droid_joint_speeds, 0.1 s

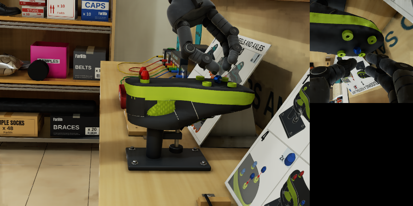R joints 157 5 -134 111 -77 23 152, 729 -146 232, 43 -55 -72, 90 35 27, 17, tips 0 -21 177, 15 18 178, -15 19 178. Torso joints 326. Base. Camera 473 -968 359, 14 96 -26, 99 -13 7

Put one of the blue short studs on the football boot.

[-0.02, 0.01, 0.00, 0.03, 0.01, -0.03, 0.03, 0.89, 0.000, 0.000, 0.000, 0.000, 0.000, 0.000, 0.000, 0.000, 0.000, 0.000, 0.000, 0.000, 0.00]
